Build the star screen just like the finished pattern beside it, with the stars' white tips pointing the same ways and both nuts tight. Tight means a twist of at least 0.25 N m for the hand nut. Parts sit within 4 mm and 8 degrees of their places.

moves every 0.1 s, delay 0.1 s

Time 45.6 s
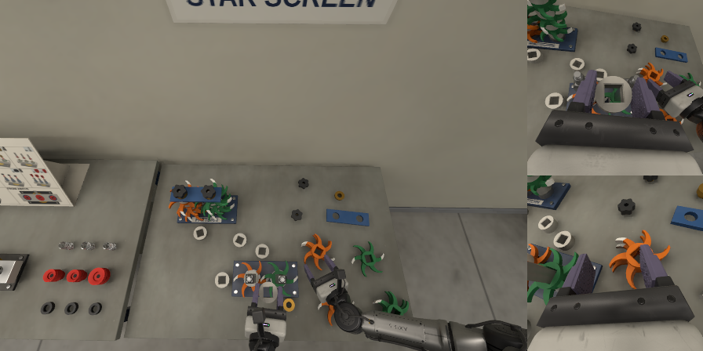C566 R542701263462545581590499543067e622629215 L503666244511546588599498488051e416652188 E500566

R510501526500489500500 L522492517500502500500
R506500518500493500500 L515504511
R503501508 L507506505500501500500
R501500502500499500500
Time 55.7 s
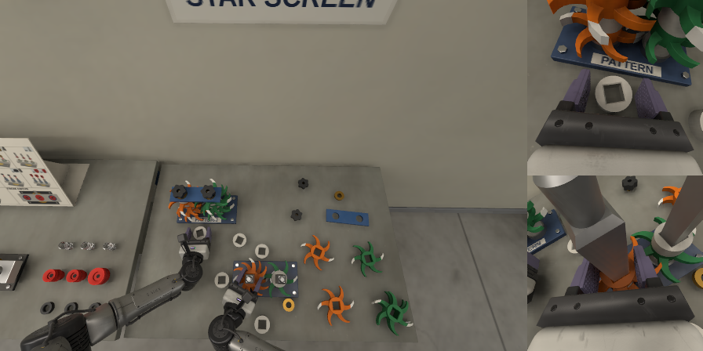C566 R487702251539545580590499457051e543654189 L435719291498546589600499503067e389641215 E500566

hold
hold
R500500500
hold
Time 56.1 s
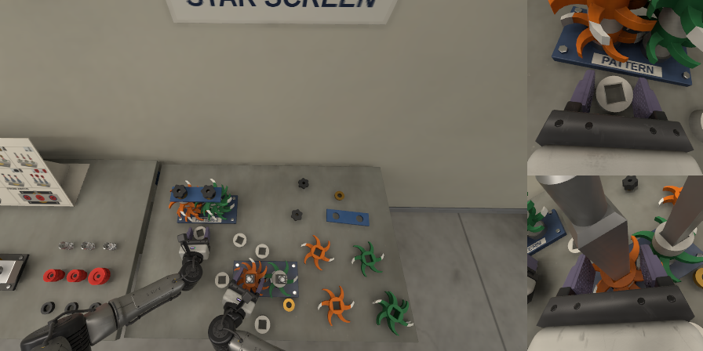C566 R487702251539545580590499457067e543654189 L435719291498546589600499503052e389641215 E500566

hold
hold
R499499497 L500498500500500500492
R494494488 L501490500
R492490478499499500500 L502481498500501500500
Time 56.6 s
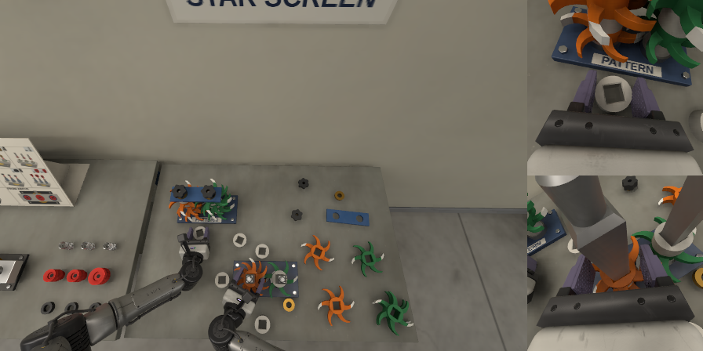C566 R487702251539545580590499457067e543654189 L435719291498546589600499503051e389641215 E500566

R501487470499495500500 L507472493500502500500
R516487469500491500500 L516467488500503500500
R535493477501488500500 L524468483500504500500
R548499486501485500500 L526470480500504500500
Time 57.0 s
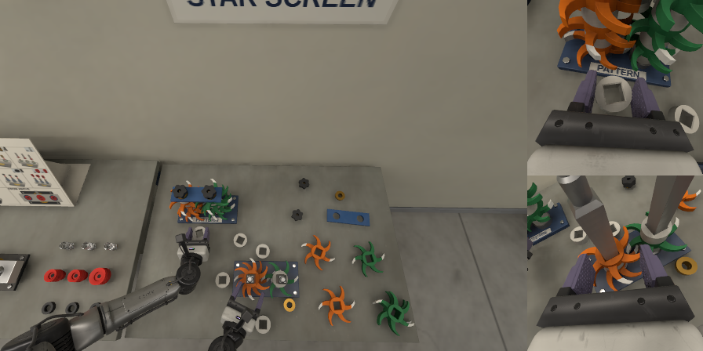C566 R488697239533546583593499463067e550653181 L439707288500547588600499501051e383637213 E500566

R552502490500484500500 L526470480501505500500
R551502490500484500500 L526470480501505500500
R550502490500484500500e570482508 L525470481500505500500
R550502489500484500500e567478512 L526470481500505500500
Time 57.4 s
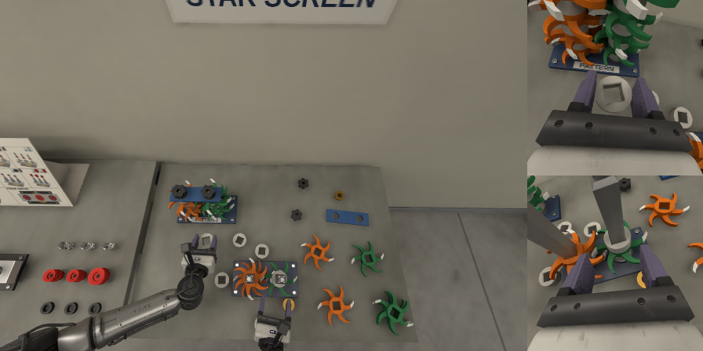C566 R510697233513546588599499486067e581649179 L450694279506546588600499494051e380636209 E500566

R551502490501484500500 L526471481501505500500
R551502489501484500500 L525471480500505499500
R550502489500484499500 L525471481500505499500e503503498
R550502490500484500500 L526471481500505500500e506505499
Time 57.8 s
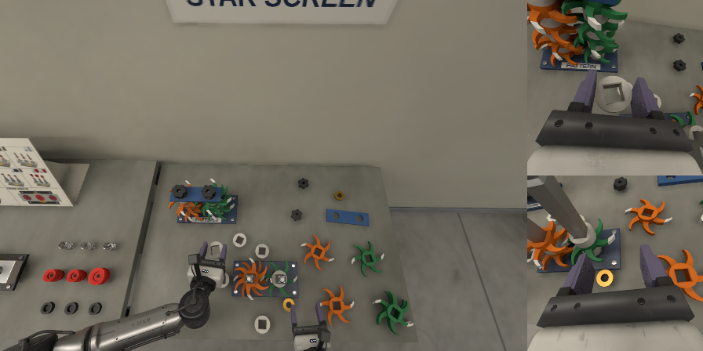C566 R532697228491545589599499511067e609637184 L461680271513547588599499486051e381636207 E500566

R550502491500485500500 L526471481501505500500
R551502491500487500500 L526472481501505500500
R551503492500488500500 L526473480500505500500
R552503495500490500500 L527477479500505500500
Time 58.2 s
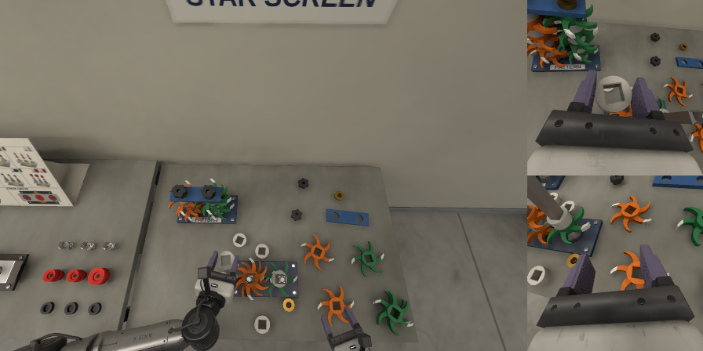C566 R555698224471545584594499533067e628621191 L472667262520546587598499478051e384638205 E500566

R553503497500492500500 L528489479500504500500
R553503499500494500500 L526501481500504500500
R553504502500496500500 L520506486
R552504505500498500500 L512505491500502500500
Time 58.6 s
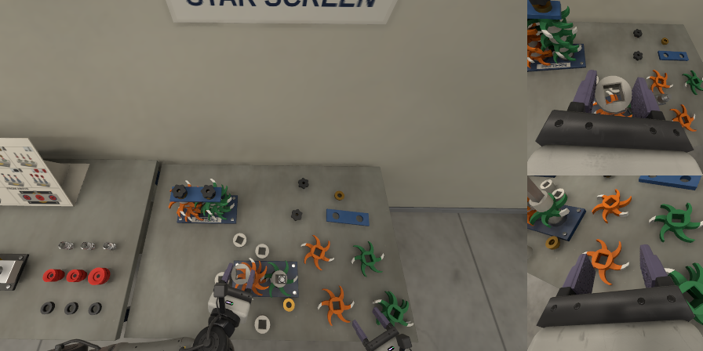C566 R578699222460545580589500545067e638608196 L485662253525546585596499472051e392644202 E500566

R549504505 L505503496
R545504505
R534503503
R523502502
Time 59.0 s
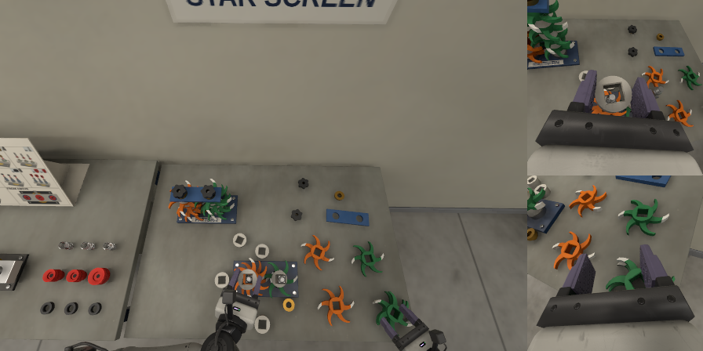C566 R600701224458545579588500547067e641602199 L488663251527546584595499470051e395645201 E500566

R511501501
hold
hold
R499501500 L500501500
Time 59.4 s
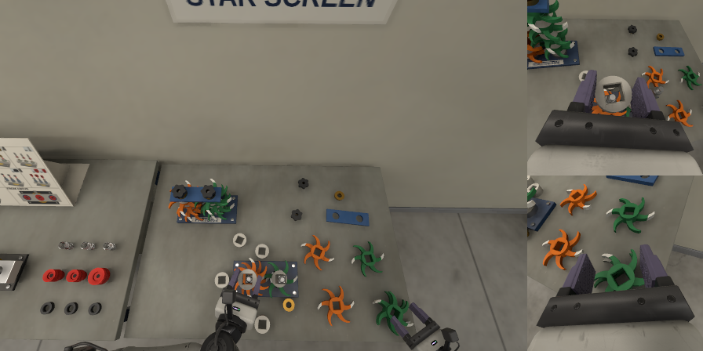C566 R606702225458545579588500547067e642601199 L488663251527546584595499470051e395645201 E500566

R500504500 L500510500
R500507499 L500519500
R500510499 L500523500
R500512499e494512502 L501523500
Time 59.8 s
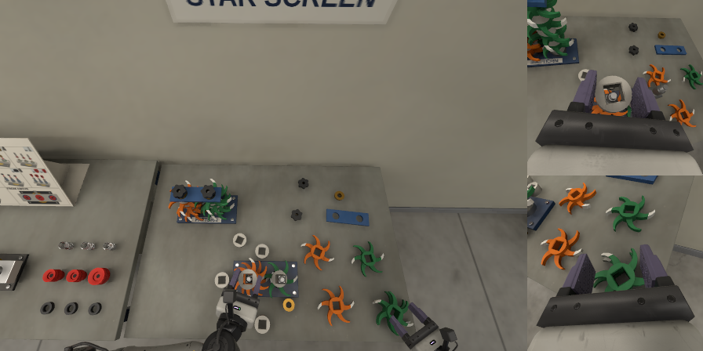C566 R606703225458545579588500547067e641603199 L488668251527546585596499470051e395645200 E500566

R500514499 L500524500
R501514500500501500500 L500527500e502501504
R500513499 L499535500
R500511500 L500539500
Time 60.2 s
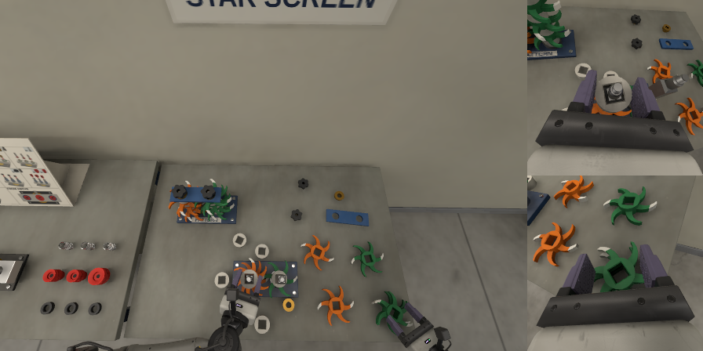C566 R607709224459545579589500546067e638608199 L488679251527546585595499470051e396645201 E500566

R500508500 L500536500
R500506500 L499530500
L499521500
L499514500
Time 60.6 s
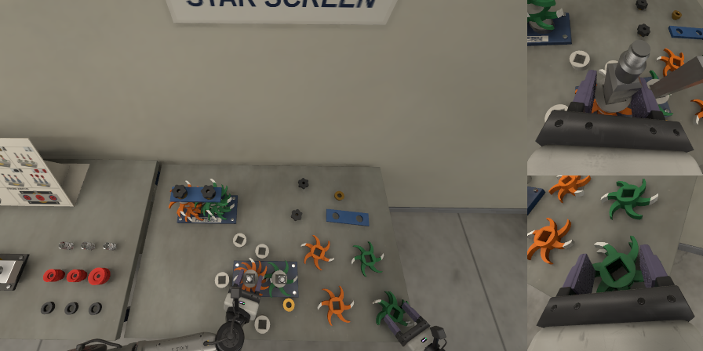C566 R607713224459545579589500546067e636612199 L488695251527546585596499470051e399647201 E500566

L499507500
L499502500
hold
hold
L500500500500500500500
R500500500
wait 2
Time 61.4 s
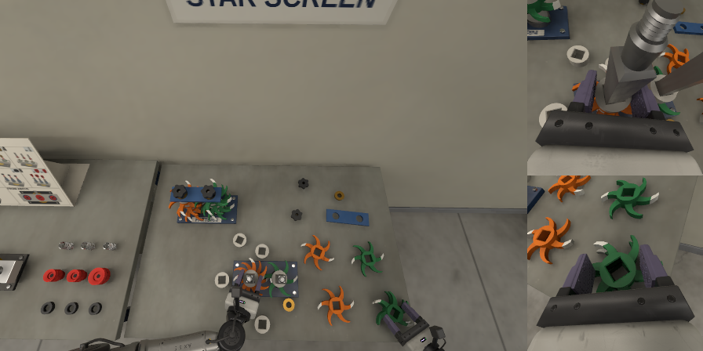C566 R607713224459545579589500546067e636612199 L488698251527546585595499470051e400648201 E500566

hold
hold
hold
hold
R500500500500500500477 L500500500500500500516
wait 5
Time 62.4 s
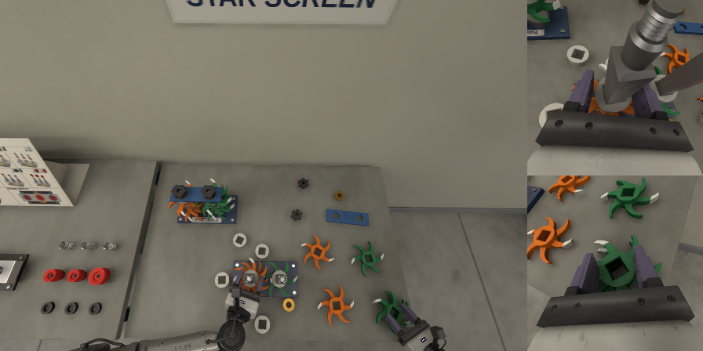C566 R607713224459545579589500546051e636612199 L488698251527546585595499470062e400648201 E500566

R499497501 L499499498
R497486501500501499492 L497496492
R493475502500502499500 L494493484
R480469506500506500500 L489488475
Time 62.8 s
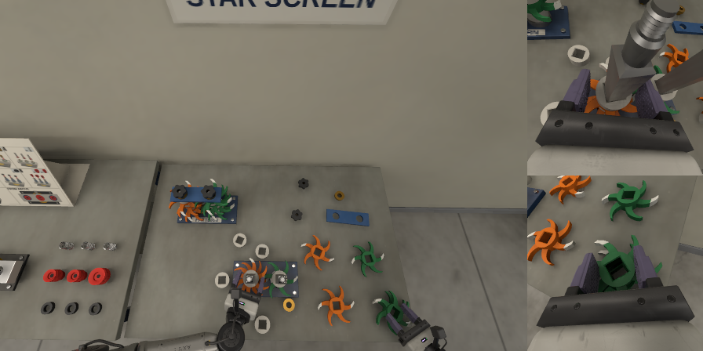C566 R606711225460546579589499546051e638609199 L488697249527546585595499470067e400647200 E500566

R465469510501510501500 L483486471499501500500
R456472512501512501500 L472489477499504501500
R454474512500513501500 L465493488498506501500
R454474513500513500500 L467497506498507501500
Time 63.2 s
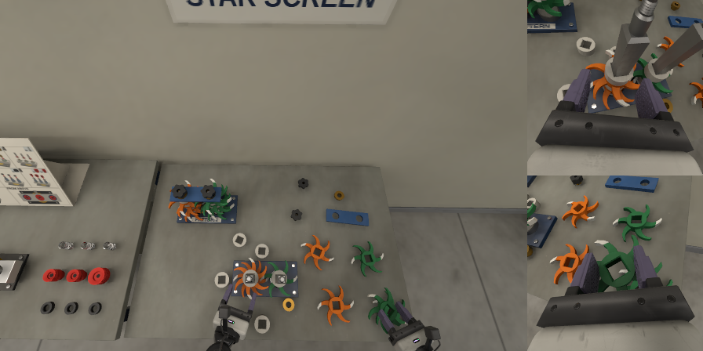C566 R593698228471546584594499533051e641603198 L480692238529547583595499468067e390642195 E500566

R455474514501513500500 L473500522498508502500
R456474514501512500500 L483501534497508502500
R456475513500512500500e485525495 L491502540497507501500e488491531
R456475513500513500500e480531495 L497505541498507501500e494495533
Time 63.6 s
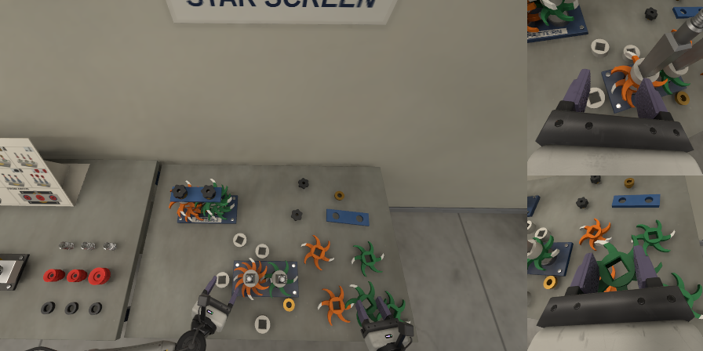C566 R572686234488546588599499514051e638608195 L468692246537551577590500457067e378633202 E500566

R456474513501513501500 L500508541498507502500
R455474512501513501500 L504511540497507501500
R456475512500513500500 L509514538497507501500
R455475513500513500500 L512518535497507502500
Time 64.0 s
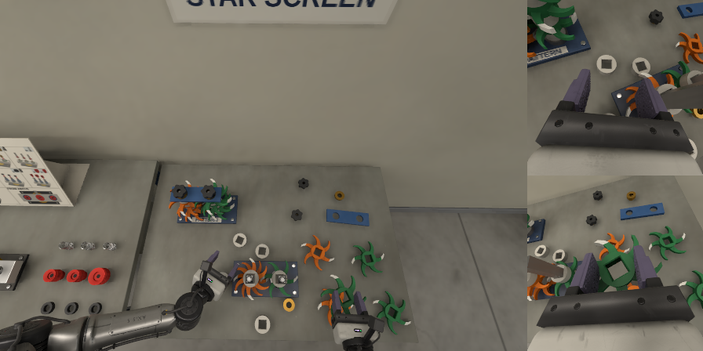C566 R553675240506545589600500494051e626623191 L468695264544555571585499447067e377632216 E500566

R454475512501513500500 L514520532497507502500
R454477512501513500500e437541496 L514520528498506501500
R454482512500513500500e433536500 L512517523499505501500
R453492512500512500500e427529492 L509513517499504501500
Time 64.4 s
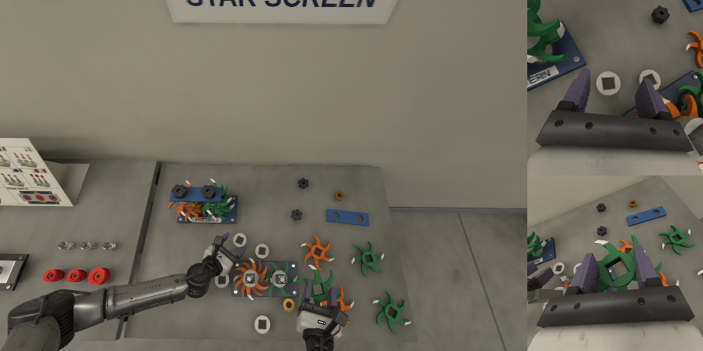C566 R532664245524545586596499473051e602642187 L473703279550558564579499439067e384635228 E500566

R455500511500511500500e428520486 L505508511
R466504508501509500500e444510485 L501504503499501500500
R479504505501506500500e462503486 L501501500
R491503502e482501491
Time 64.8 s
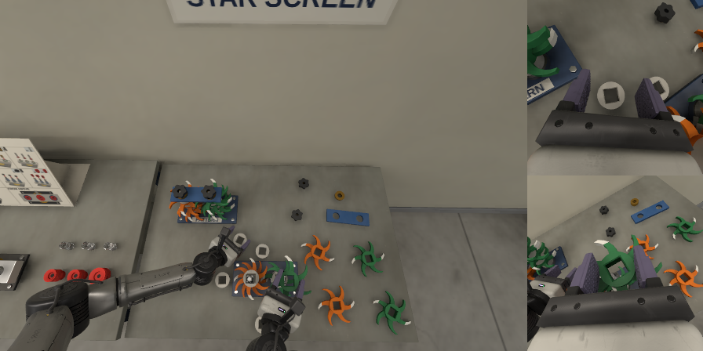C566 R514663250539545580590499457051e572652183 L476708284552559561577499436067e388636232 E500566

hold
hold
hold
hold
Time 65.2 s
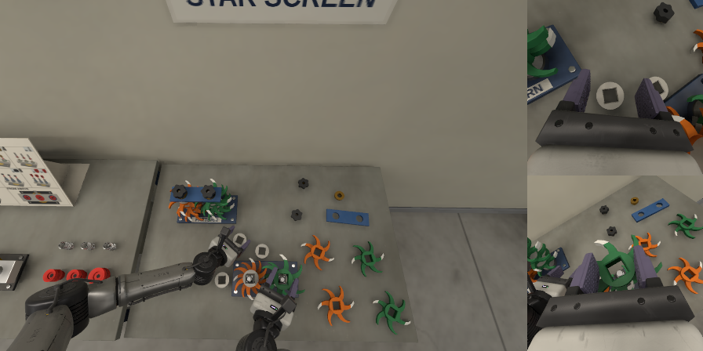C566 R511663251540545580589499455051e568652180 L476707284552559561577498436067e388636232 E500566

hold
L501500500
R501500500
hold
hold
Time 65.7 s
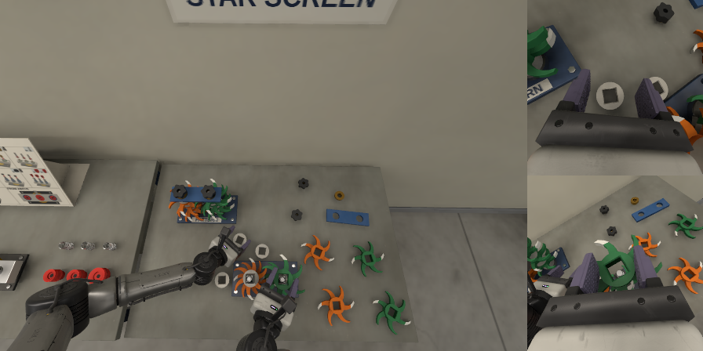C566 R512663251540545580589499455051e568652180 L476707284552559561577499436067e388636232 E500566

R500501500 L500501500
R500507499500498500500 L500503500500501500500
R500514499500496500500 L500506500500502500500
R500520499 L500510500500503500500
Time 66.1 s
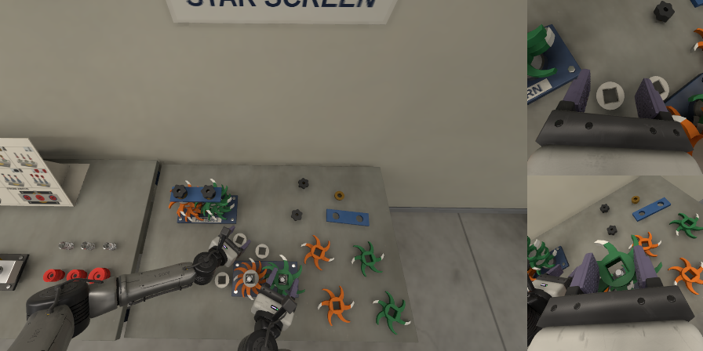C566 R512665250539545581590499457051e569652180 L476708284553559561576499435067e388636232 E500566

R500524500 L500512500500504500500
R499526500 L500514500500504500500
R500526500 L500514500500503500500
R501533500 L500513500
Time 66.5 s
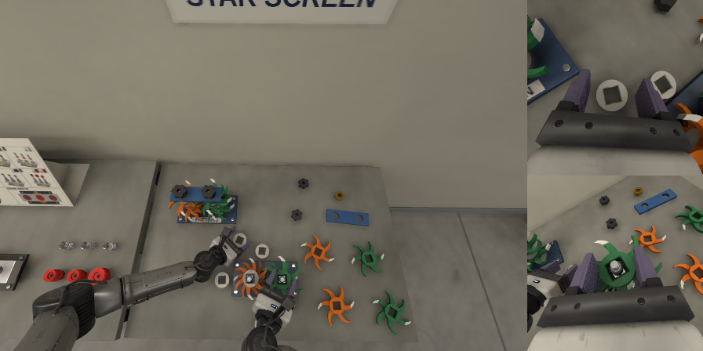C566 R511676250537545581591499458051e571652181 L476714284556559558572499431067e390638231 E500566

R501539500 L500511500
R500538500 L499508500
R500532500 L500505499
R500523500 L500503500
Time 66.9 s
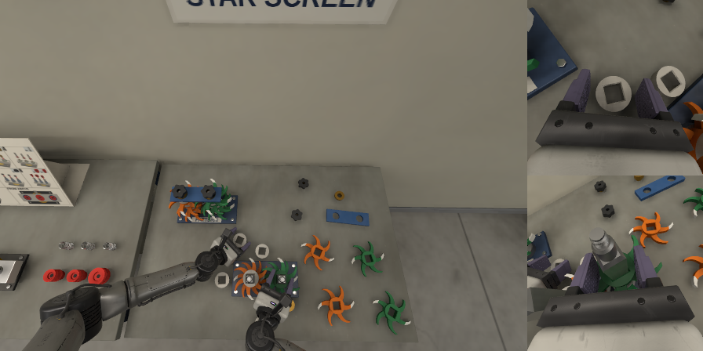C566 R512692250537544581591499459051e569652183 L476718284557559557572499430067e393641229 E500566

R500515500e500501506
R500507500
R500502500
hold
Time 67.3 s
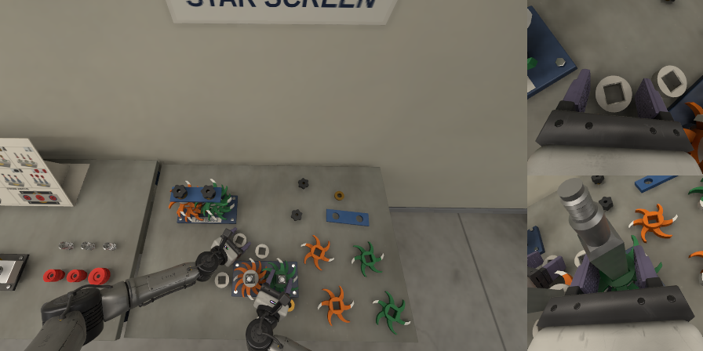C566 R511697250537544581591500458051e568653185 L476719284557559557572499430067e393641228 E500566

hold
R500500500500500500500
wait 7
R500500500500500500516 L500500500500500500477
hold
hold
hold
hold
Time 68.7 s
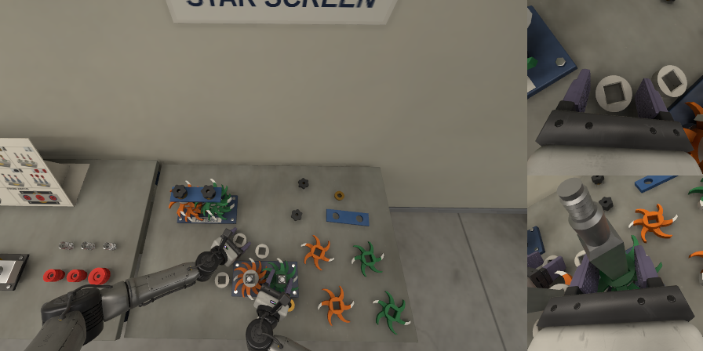C566 R511697250537544581591500458061e568653185 L476719284557559557572499430061e393641229 E500566

hold
hold
hold
R499499498 L500497500500500500492
R496497492499500500500 L501486500
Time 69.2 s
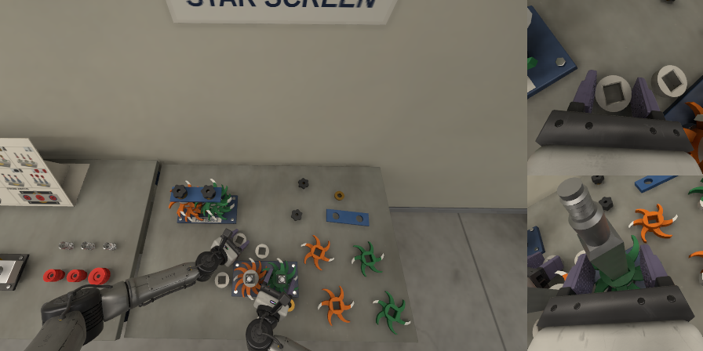C566 R512697250537544581591500458067e568653185 L476719284557559557572499430051e393641229 E500566

R494493484499499500500 L501473499500499500500
R493487475500498500500 L503461496500497500500
R498484471500497500500 L507453493500495500500
R515488477500493500500 L509451491500494500500
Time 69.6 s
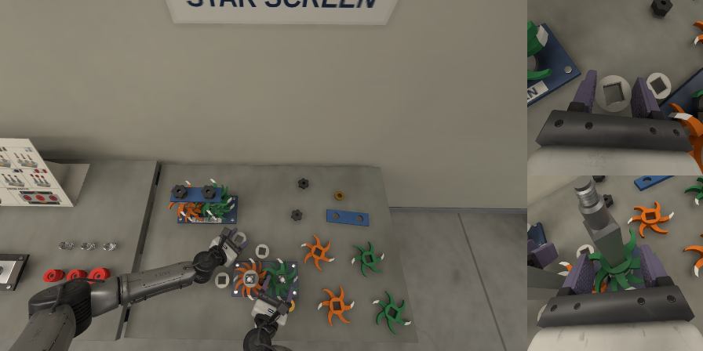C566 R509694244536545582592499460067e568652180 L477708283555559559573499432051e388636233 E500566

R533495487500489500500 L510450491500494500500
R542500493500488500500 L512450491500494500500
R542503494500489500500 L512451491500493500500
R539506493500491500500e547482507 L513453488500492499500
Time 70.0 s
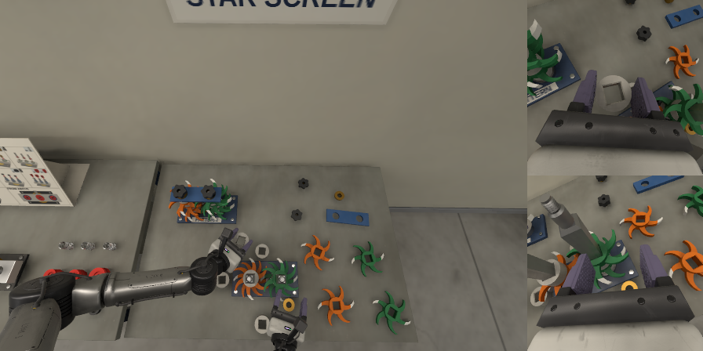C566 R521691236524545586596499473067e586646177 L481685279549560563579499439051e383631236 E500566

R539509493500493500500e542482508 L518455485501492499500
R539513494500495500500e535482507 L525463479501492500500
R539516494500496499500 L531473472500491500500
R538518493 L535485468500491500500
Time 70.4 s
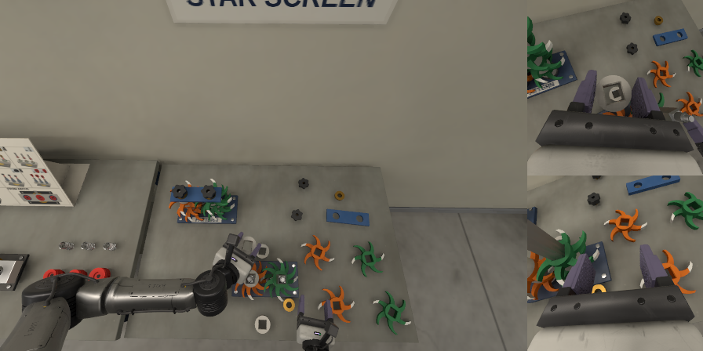C566 R538695234514546588599500484067e605638180 L489666272542559569586499449051e388635236 E500566

R537520494 L536494466500492500500
R534519495 L534500467501493500500
R528516496 L531503470500494500500
R520512496 L524504478500496500500
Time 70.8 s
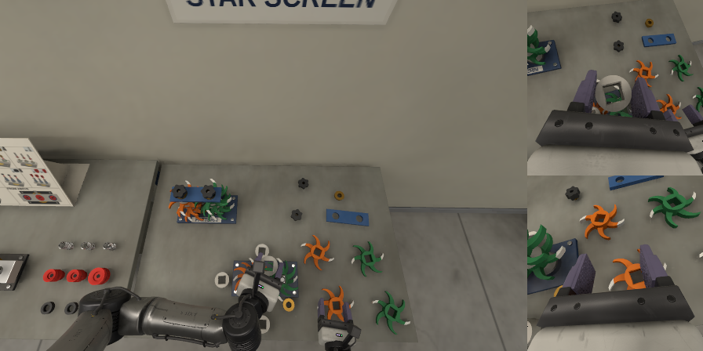C566 R554703231513545588599499486067e614633182 L504662258533559574592499460051e408648228 E500566

R513508498 L516503486500497500500
R505504500 L507501494
hold
hold
